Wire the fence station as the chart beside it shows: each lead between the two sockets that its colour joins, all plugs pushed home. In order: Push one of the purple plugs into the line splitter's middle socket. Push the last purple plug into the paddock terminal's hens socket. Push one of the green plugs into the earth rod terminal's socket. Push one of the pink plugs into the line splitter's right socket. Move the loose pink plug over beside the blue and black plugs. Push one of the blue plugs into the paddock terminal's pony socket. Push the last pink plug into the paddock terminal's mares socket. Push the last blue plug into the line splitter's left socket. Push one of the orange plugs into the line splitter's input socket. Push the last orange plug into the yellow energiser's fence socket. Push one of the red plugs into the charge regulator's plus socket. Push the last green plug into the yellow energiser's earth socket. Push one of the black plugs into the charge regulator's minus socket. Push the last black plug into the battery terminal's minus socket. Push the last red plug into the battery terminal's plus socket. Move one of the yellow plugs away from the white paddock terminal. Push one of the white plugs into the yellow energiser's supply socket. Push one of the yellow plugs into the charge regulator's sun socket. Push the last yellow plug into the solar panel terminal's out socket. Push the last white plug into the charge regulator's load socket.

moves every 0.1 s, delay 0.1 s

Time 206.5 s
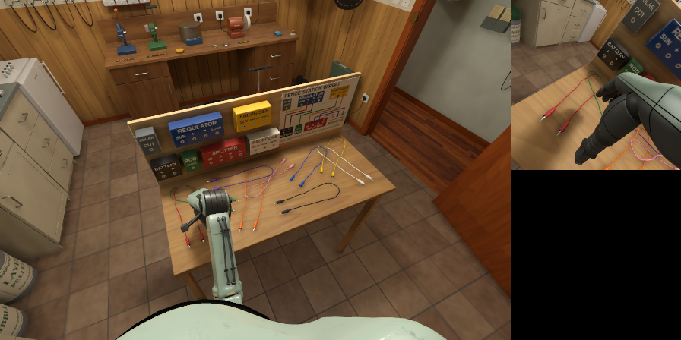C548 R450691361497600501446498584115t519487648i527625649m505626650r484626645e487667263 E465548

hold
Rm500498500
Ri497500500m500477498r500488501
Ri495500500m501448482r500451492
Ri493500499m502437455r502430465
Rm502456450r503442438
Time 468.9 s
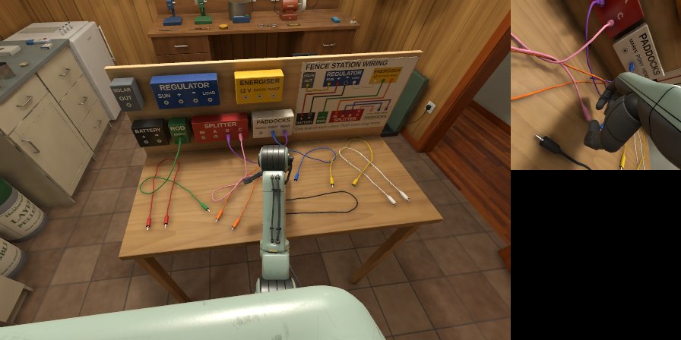C548 R523665385533594502493500600014t522532629i523578631m508553590r486548580e510655286 E583548

R498502504500513494500t500500499i500498499m500500499
R497503504500512494500t501502498i501496498m500500497r500500498
R497504503501512494500t500502500i500501500m500499500r500500501
R498505503501511495500t500502500i500499500m500500501r500500499
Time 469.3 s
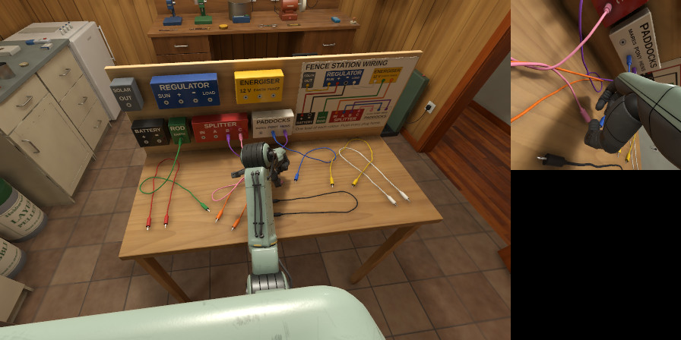C548 R523666387541591495513500599011t522534628i524576630m508553589r486548579e505653288 E583548

R499504502501508496500t500501501i500502501r500500501
R499503502500506497500
R499502501500504498500i500501500
R500501500500503498500
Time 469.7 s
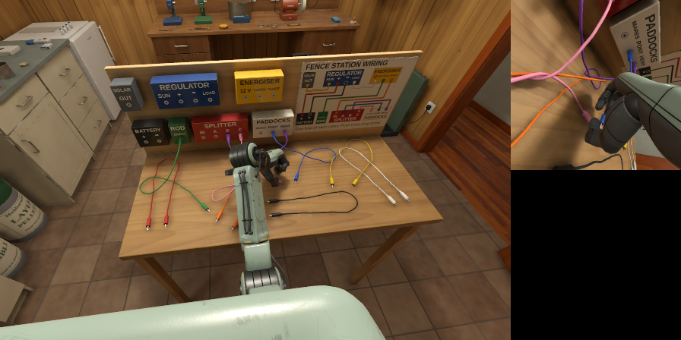C548 R522668388545589490527498596010t522536629i524577630m508553589r486548580e502652290 E583548

R500501500
R500500500500500500500
R500500500
hold
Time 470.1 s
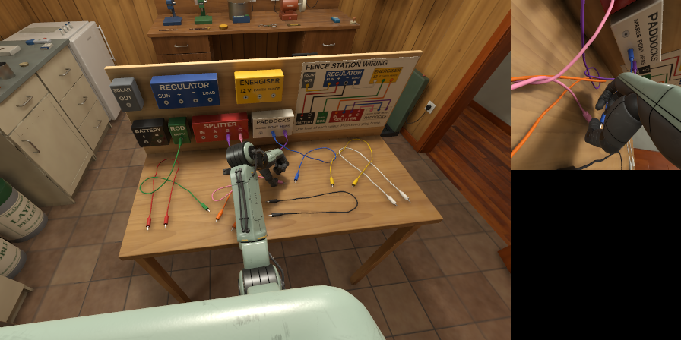C548 R522668388546588488529497596010t522536629i524577630m508553590r486548580e502651291 E583548

R500501500
R500503500
R500506499
R501511499
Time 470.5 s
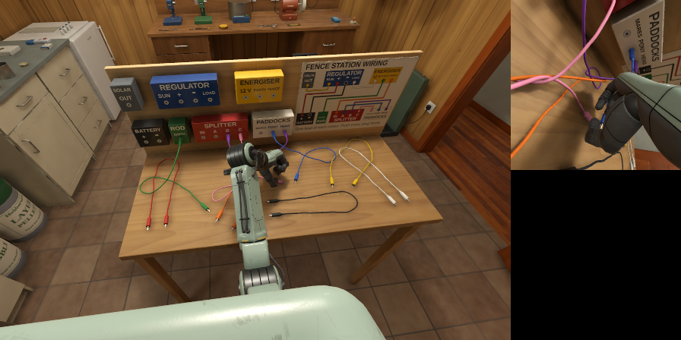C548 R522669388546588488529497596010t522536629i524577630m508553590r486548580e502651290 E583548

R501514500
R501512501500499500500
R501507500
R500503500
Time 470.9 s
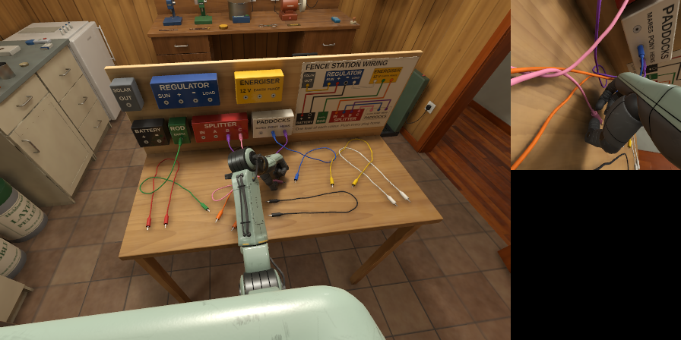C548 R523674388546588489529497596009t522536629i524577630m508553590r486548580e502653289 E583548

R500503500
Rt500499500
Ri500501501
Rt500501500i500500501
Rt500504500i500496501
hold
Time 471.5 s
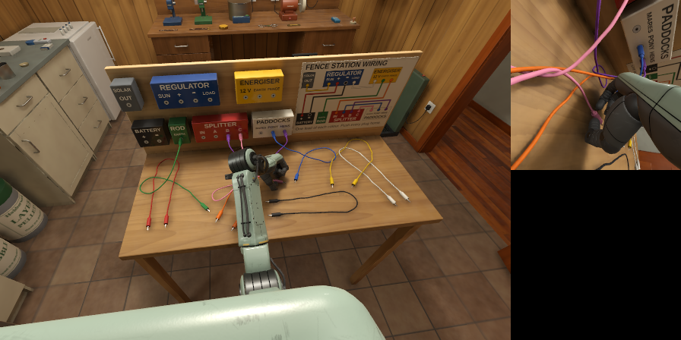C548 R523674388546588489529497596009t522536628i524576630m508553590r486548580e502653289 E583548

R500503499t500504500
Ri501496500
Ri501496500
Rt500502500i500496501
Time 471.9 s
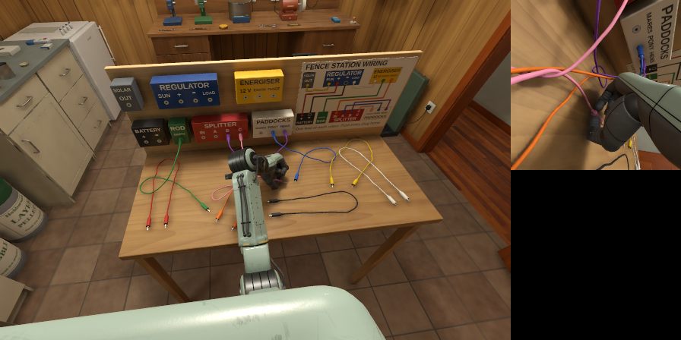C548 R523674388546588489529497596003t522540628i524573630m508553590r486548580e502653289 E583548

Rt500503500i500496501
Rt500503500i500496501
Rt500499500i500500501
Rt500502498i500497499m500500499r500500499
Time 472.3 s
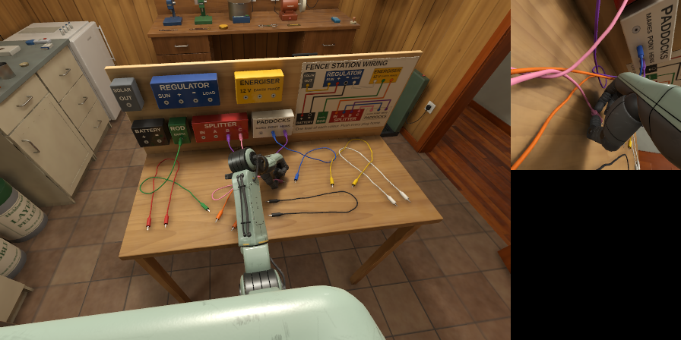C548 R523674388546588489529497596000t522542629i524570630m508553589r486548580e502653289 E583548

Rt501505497i501495498m500500496r500500496
R500501499t501507497i501493497
R500497499m500500496r500500496
R500494499t501507497m500500496r500500497
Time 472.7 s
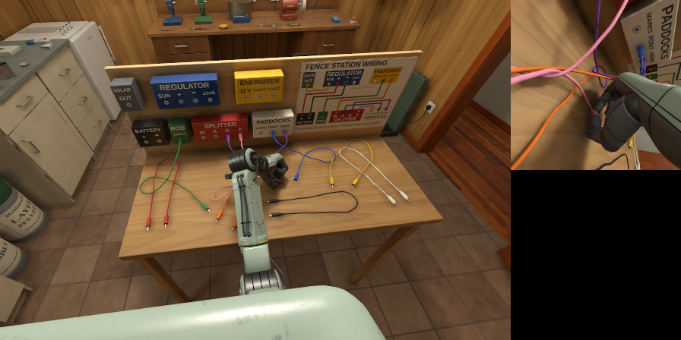C548 R523674388546588489529497596000t522542628i524569630m508553586r486549576e502653289 E583548

R500491499t501505498i501495498m500500496r500500497
R500490500t500503499i500497499m500500496r500501497
R500489500m500500496r500501497
R500493500
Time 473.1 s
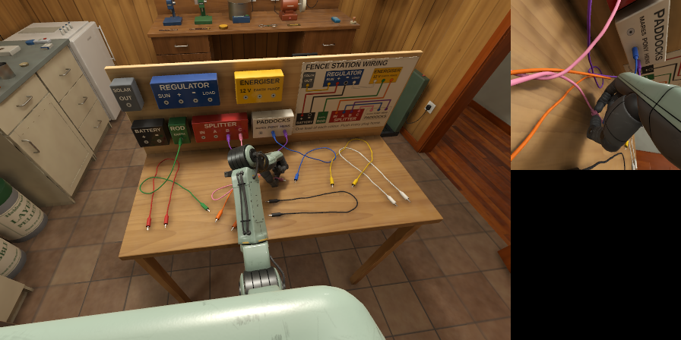C548 R523670388546588489528497596000t522542628i524569630m508553581r486549572e502652290 E583548

Rr500501498
hold
hold
R499498501500499500500
R498495501500497500500
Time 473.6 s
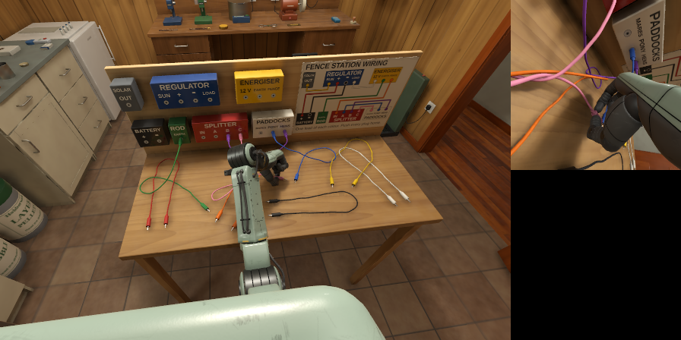C548 R523669388546588489528497596000t522542628i524569630m508553579r486550570e502652290 E583548

R497491502500494500500
R497489503499492501500
R495485505499489501500
R494482505499486501500
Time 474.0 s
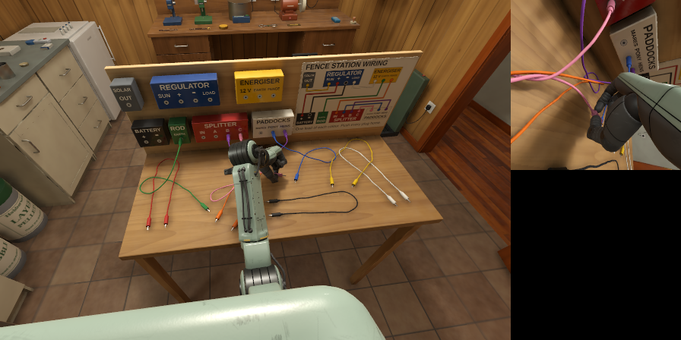C548 R521664389547588493518498598000t522542628i524569630m508553579r486550570e502651291 E583548

R493482506499485501500t501504498i501496498m500501499
R494483506499485501500t501505498i501495498m500501498r500501499
R494485506498485501500t501506497r500501498
R495488507498485500500t501507497i501494497
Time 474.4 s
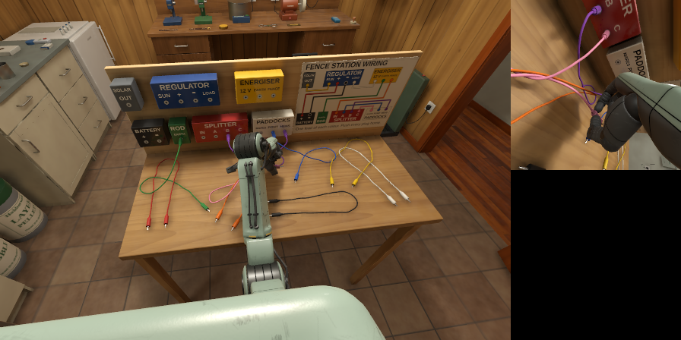C548 R519657392547588502495500600000t522542628i525569631m508554577r486551569e504650293 E583548

R494490507498485499500m500500499
R494491506497486499500
R495491506497486499500t501508497i501493497
R495493506497485499500
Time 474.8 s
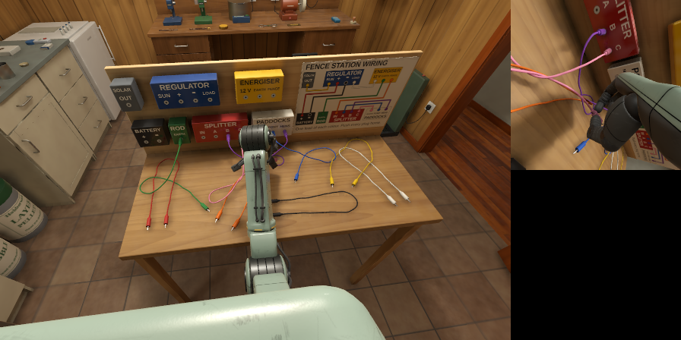C548 R517652396547588509473505596000t522542629i524569631m508554576r486551568e505648296 E583548

R495494506497485499500
R495494506497485499500
R495494506497485498500
R495494506497486498500
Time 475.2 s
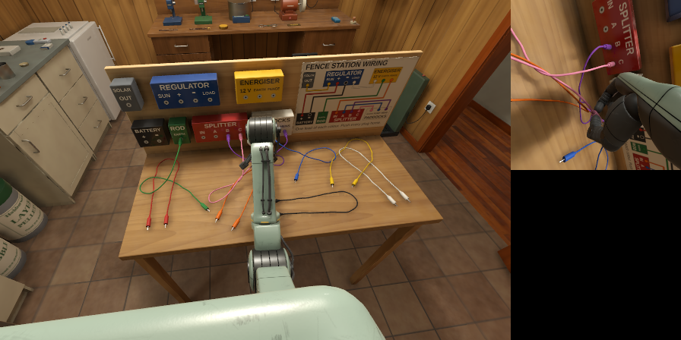C548 R515650399546587516452510587000t522542629i524569631m508554576r486551568e507645300 E583548

R496494505497486499500
R496495505498485499500
R496495505498485498500
R497496505497485498500
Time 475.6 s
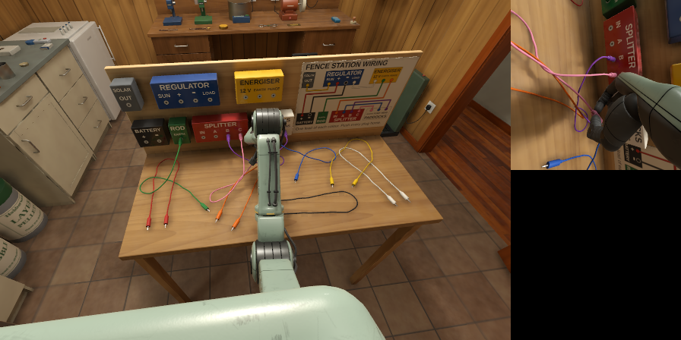C548 R513647402544587523434515573000t522542629i524569631m508554576r486551568e509641303 E583548

R497497506497485498500
R497496507498486498500
R497497506497485497500
R498497506497485497500
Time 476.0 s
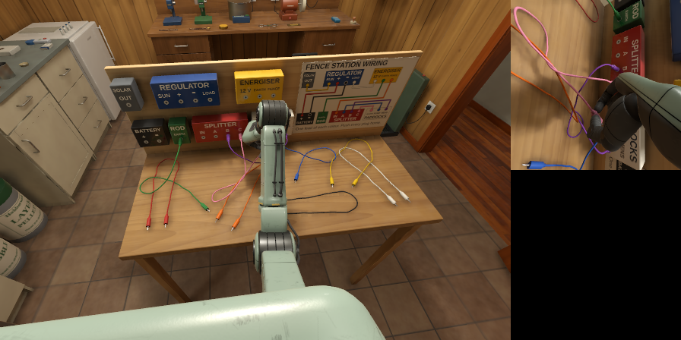C548 R512645405542586529420521556000t522542629i524569631m508554576r486551568e511637307 E583548

R499499507498486498500
R500499507499486498500
R500501506498485497500
R499501506498485497500
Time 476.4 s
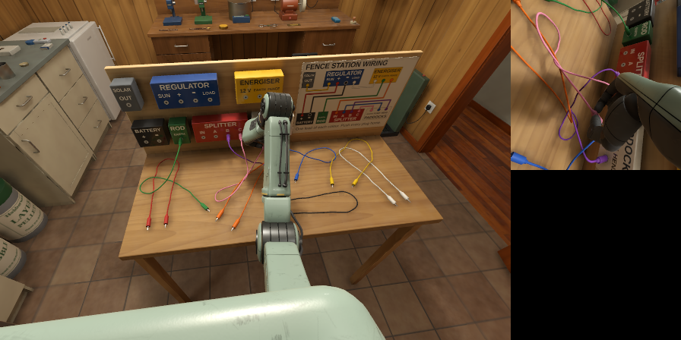C548 R512645409539585535410526536000t522542629i524569631m508554576r486551568e512633311 E583548

R499501505499485497500
R500502505499485497500
R500502505499486498500
R500503505499486498500
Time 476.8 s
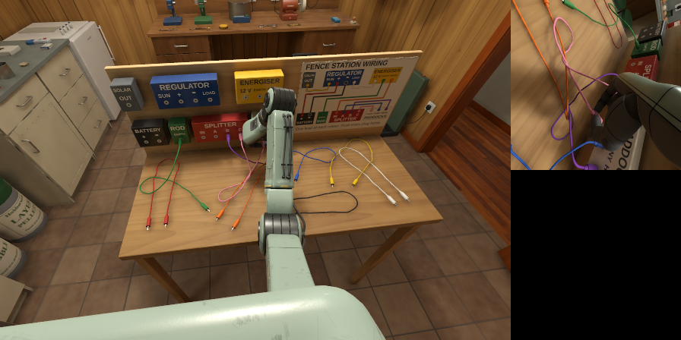C548 R511646412534584542406531513000t522542629i524569631m508554576r486551568e514629315 E583548

R500502506499487497500
R500502508499489497500
R499501511499492499500
R499501513499495499500
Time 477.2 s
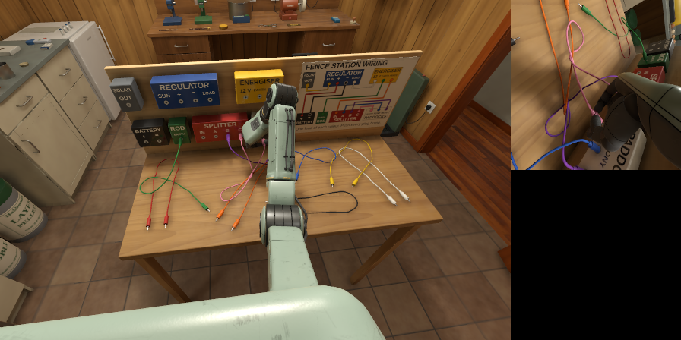C548 R511647416529584546406535496000t522543629i524569631m508554576r486551568e515624318 E583548

R499500513
R498500510
R499499507
R499499504t501506497
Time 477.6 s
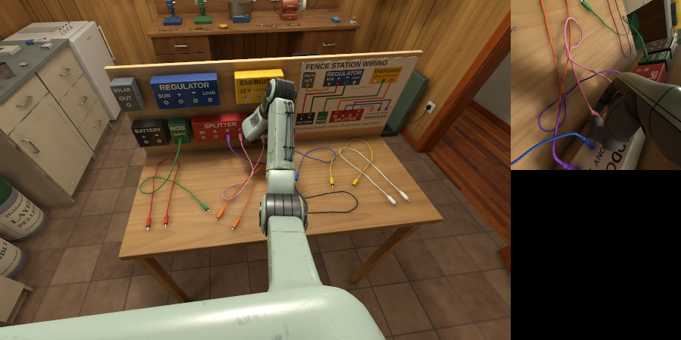C548 R511647421528584546407535492000t522543629i524569631m508554576r486551568e515618322 E583548

R500499502t501504498i501496498
Rm500500501
Rr500500501
Rt500503498m500500502r500500502
